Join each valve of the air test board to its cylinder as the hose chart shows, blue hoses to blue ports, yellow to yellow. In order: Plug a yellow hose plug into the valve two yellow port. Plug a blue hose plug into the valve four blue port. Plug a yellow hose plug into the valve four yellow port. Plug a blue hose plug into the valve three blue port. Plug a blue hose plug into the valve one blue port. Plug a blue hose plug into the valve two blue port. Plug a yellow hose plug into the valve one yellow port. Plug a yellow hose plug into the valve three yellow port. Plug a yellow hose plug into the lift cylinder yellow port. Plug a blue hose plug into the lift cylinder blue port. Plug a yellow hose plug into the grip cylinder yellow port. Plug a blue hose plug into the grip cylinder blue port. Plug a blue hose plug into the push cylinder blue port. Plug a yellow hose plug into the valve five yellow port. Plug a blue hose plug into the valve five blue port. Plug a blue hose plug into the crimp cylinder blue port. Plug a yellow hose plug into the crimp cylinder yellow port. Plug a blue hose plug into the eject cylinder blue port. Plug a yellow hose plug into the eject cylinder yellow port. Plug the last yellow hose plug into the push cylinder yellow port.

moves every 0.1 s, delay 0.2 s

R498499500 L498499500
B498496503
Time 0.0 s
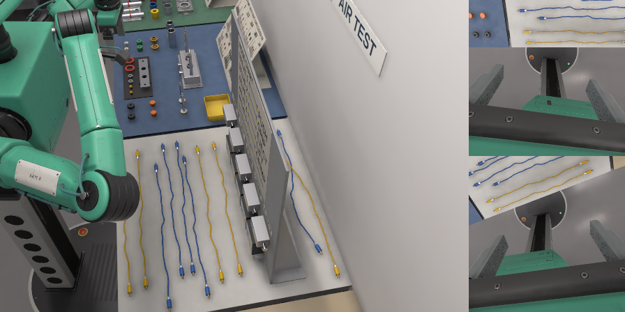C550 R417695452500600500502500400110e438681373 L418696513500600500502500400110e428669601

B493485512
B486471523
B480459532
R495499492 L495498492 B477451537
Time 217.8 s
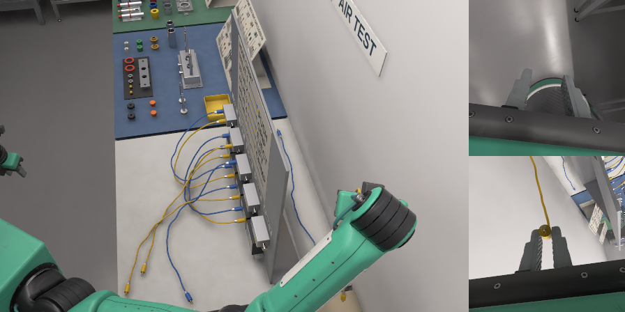C550 R563684372513574566402500519014e500715315 L315806484504596526599500486040e220745463

hold
hold
hold
hold
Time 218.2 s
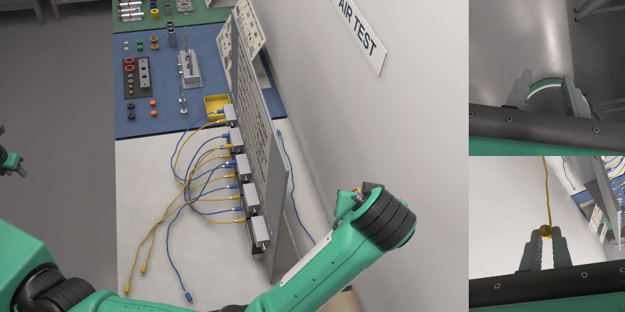C550 R563684372513574566402500519014e500715315 L315806484504596526599500486040e220745463

hold
hold
hold
hold
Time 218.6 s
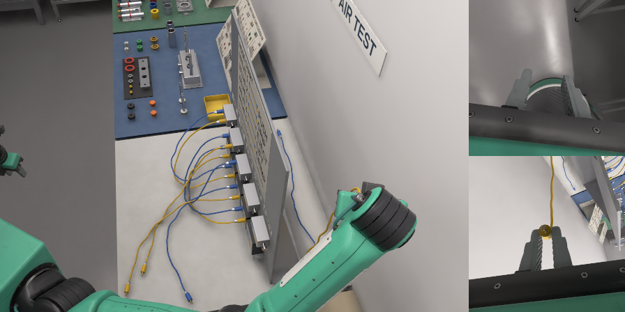C550 R563684372513574566402500519014e500715315 L315806484504596526599500486040e220745463

hold
hold
hold
hold
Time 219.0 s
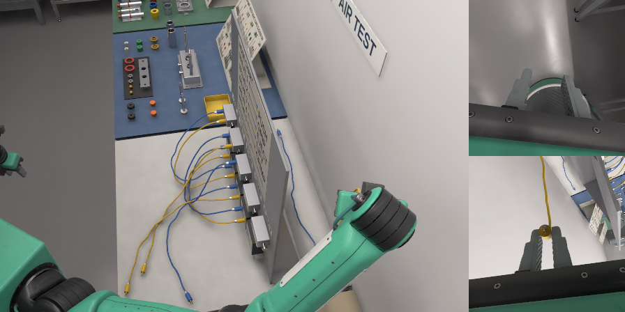C550 R563684372513574566402500519014e500715315 L315806484504596526599500486040e220745463

hold
hold
hold
hold
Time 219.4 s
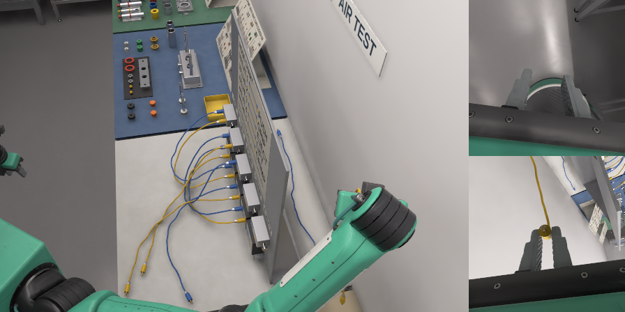C550 R563684372513574566402500519014e500715315 L315806484504596526599500486040e220745463

hold
hold
hold
hold
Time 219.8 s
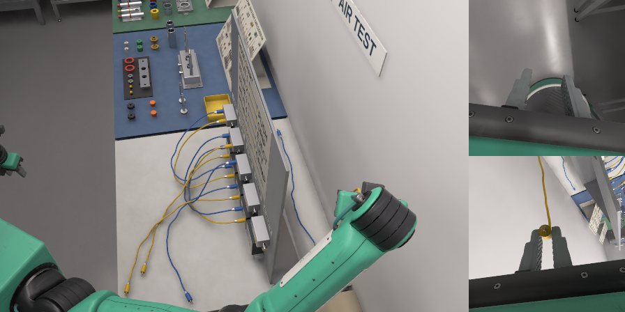C550 R563684372513574566402500519014e500715315 L315806484504596526599500486040e220745463

hold
hold
hold
hold
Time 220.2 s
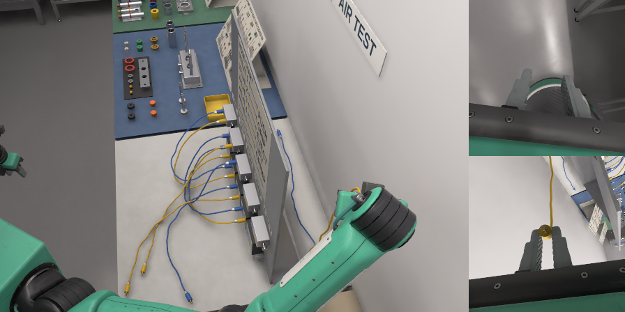C550 R563684372513574566402500519014e500715315 L315806484504596526599500486040e220745463

hold
hold
hold
hold
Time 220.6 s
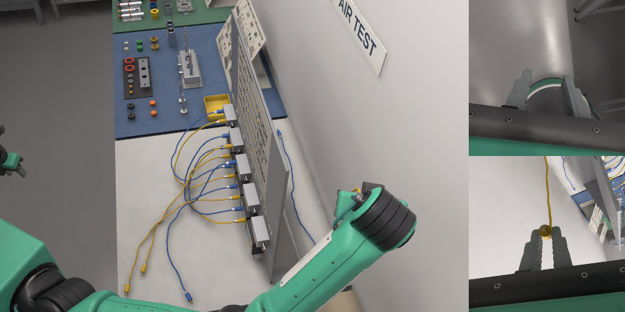C550 R563684372513574566402500519014e500715315 L315806484504596526599500486040e220745463

hold
hold
hold
hold
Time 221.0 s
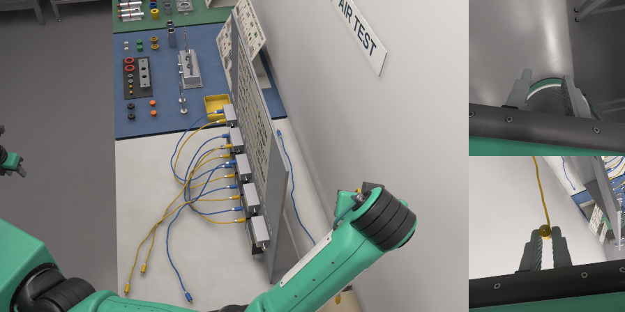C550 R563684372513574566402500519014e500715315 L315806484504596526599500486040e220745463

hold
hold
hold
hold
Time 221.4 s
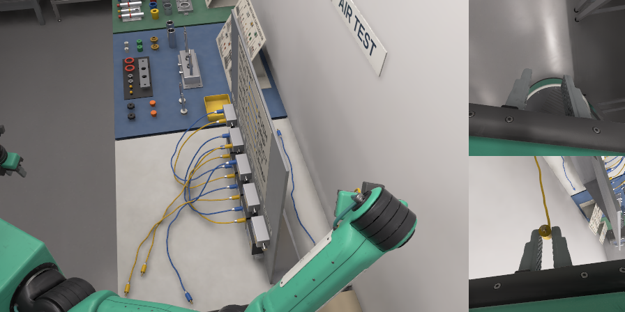C550 R563684372513574566402500519014e500715315 L315806484504596526599500486040e220745463

hold
hold
hold
hold
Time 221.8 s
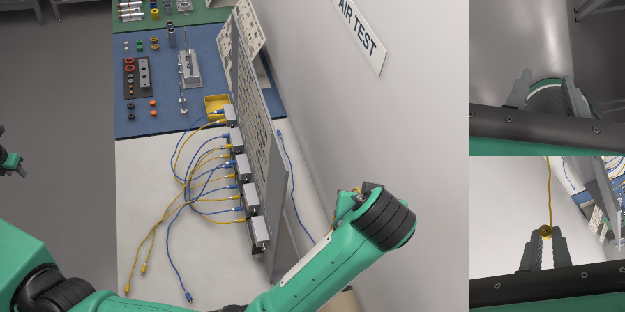C550 R563684372513574566402500519014e500715315 L315806484504596526599500486040e220745463

hold
hold
hold
hold
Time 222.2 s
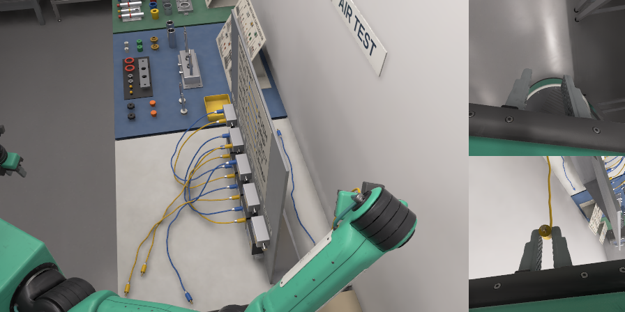C550 R563684372513574566402500519014e500715315 L315806484504596526599500486040e220745463

hold
hold
hold
hold
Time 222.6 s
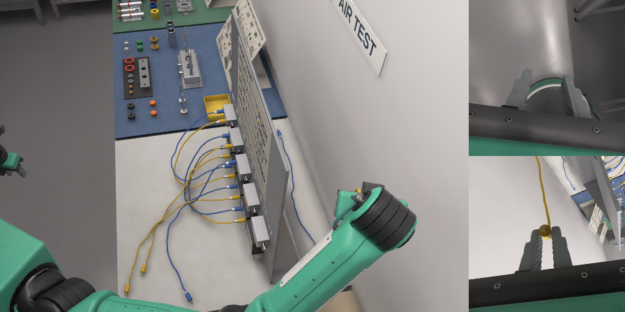C550 R563684372513574566402500519014e500715315 L315806484504596526599500486040e220745463

hold
hold
hold
hold
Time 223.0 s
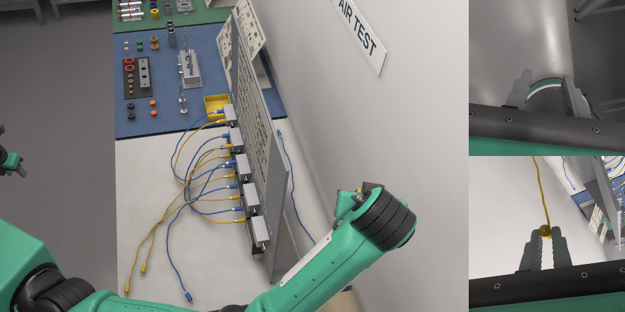C550 R563684372513574566402500519014e500715315 L315806484504596526599500486040e220745463

hold
hold
hold
hold
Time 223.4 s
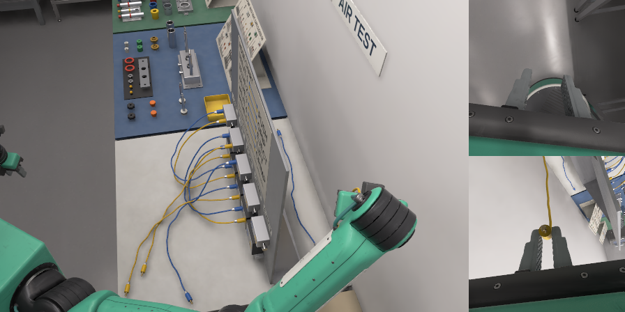C550 R563684372513574566402500519014e500715315 L315806484504596526599500486040e220745463

hold
hold
hold
hold
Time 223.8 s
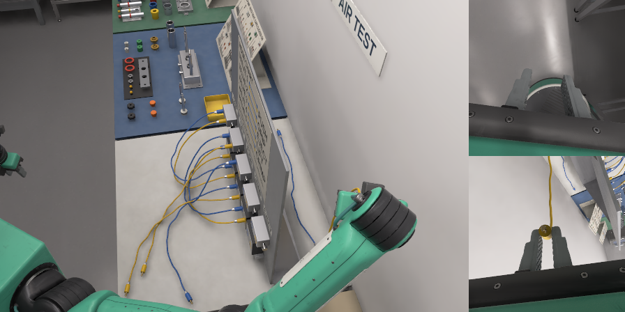C550 R563684372513574566402500519014e500715315 L315806484504596526599500486040e220745463

hold
hold
hold
hold
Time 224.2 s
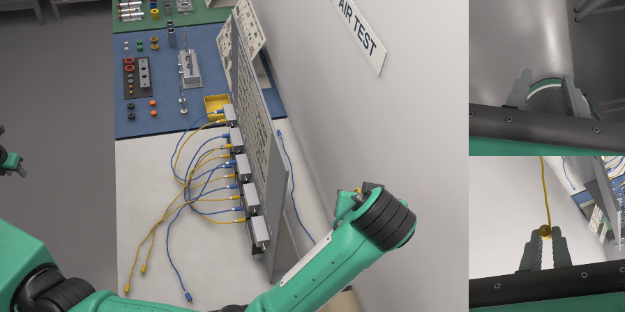C550 R563684372513574566402500519014e500715315 L315806484504596526599500486040e220745463

hold
hold
hold
hold
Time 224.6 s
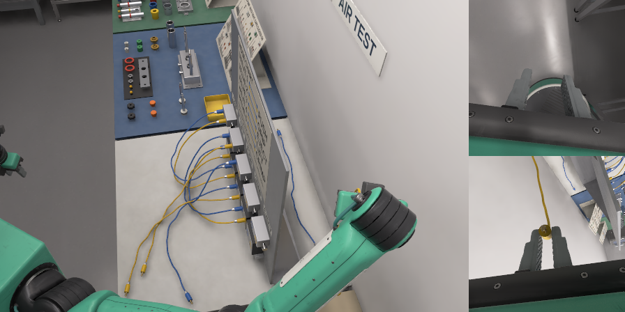C550 R563684372513574566402500519014e500715315 L315806484504596526599500486040e220745463

hold
hold
R495499498500499500500
R492500497
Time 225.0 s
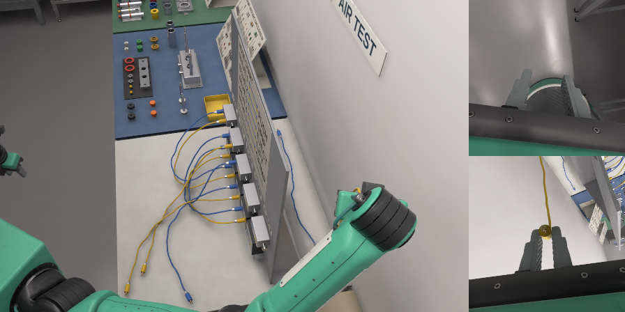C550 R563684372513574566402500519014e500715315 L315806484504596526599500486040e220745463

R488501495
R485502493501499500500
R480503492
R476503492501498500500
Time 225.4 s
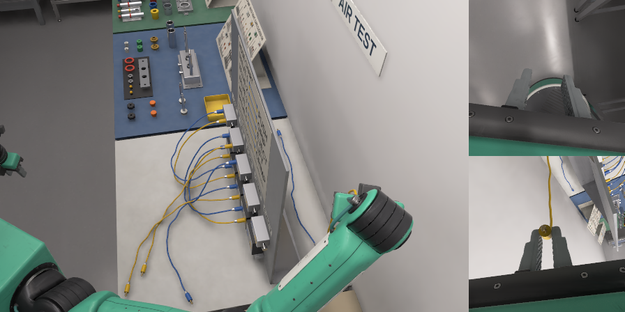C550 R559685371512574566402500518014e500718312 L315806484504596526599500486040e220745463

R470503492502497500500
R465504492502497500500
R460504493502496500500
R457503495503495501500
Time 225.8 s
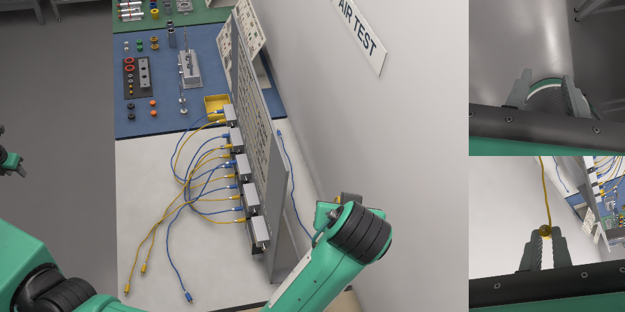C550 R549687367511573568401500516014e500727306 L315806484504596526599500486040e220745463

R452503498504495501500
R448503501504494501500
R444502507504493500500
R444501513504493500500
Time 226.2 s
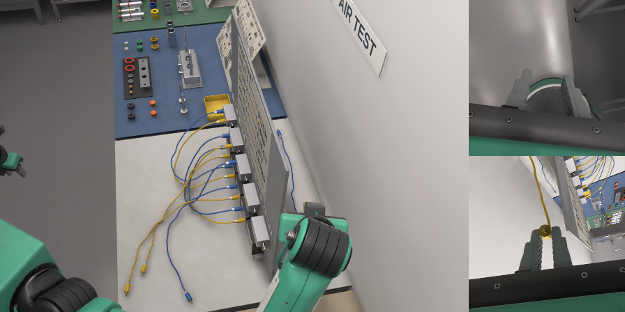C550 R531689366507570571401499510014e499736300 L315806484504596526599500486040e220745463

R443501519504493500500
R445501523505493501500
R447500527505493501500
R449500529504493501500
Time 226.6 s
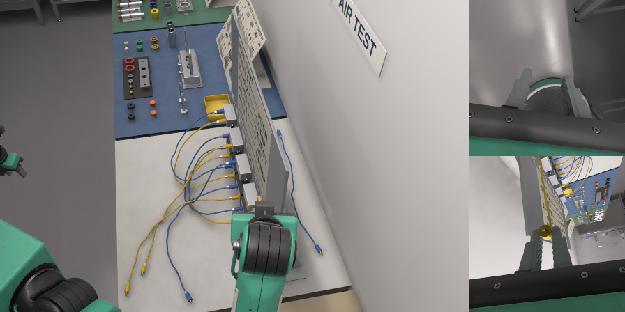C550 R509690371500566575400500501014e498740297 L315806484504596526599500486040e220745463

R450500531504493500500
R452500533504493500500
R455500535504494500500
R457501537504494500500
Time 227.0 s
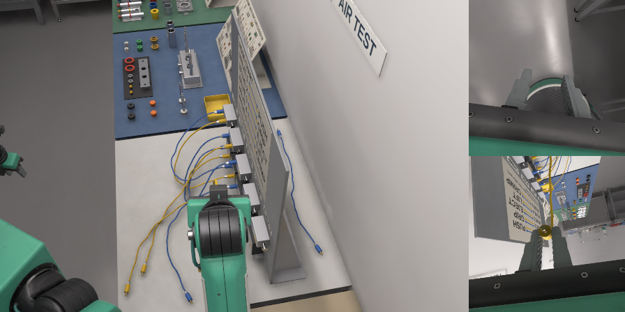C550 R488691383493562578400500492014e499739298 L315806484504596526599500486040e220745463

R461500538504495500500e503483511
R463499540
R464499541
R464501543501499501500e504472523
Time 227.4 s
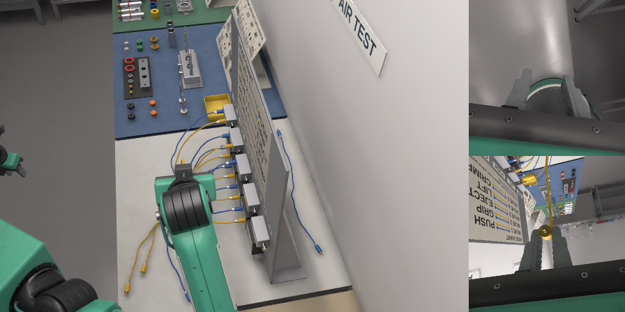C550 R471692398488558580401500485014e500732303 L315806484504596526599500486040e220744463

R465499545
R467498545
R468498546e500466534
R469499547
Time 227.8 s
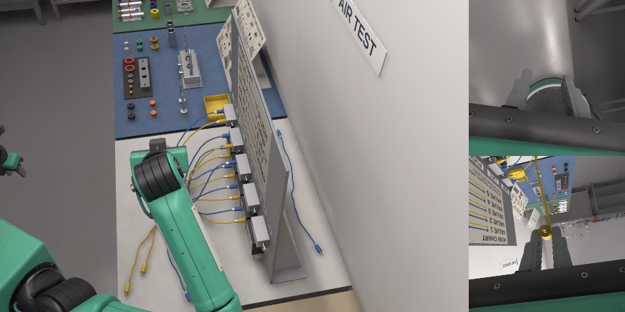C550 R457692416486558580401499484014e501719315 L315806484504596526599500486040e220744463

R469499549
R471500550
R473500550e491470542
R475500549
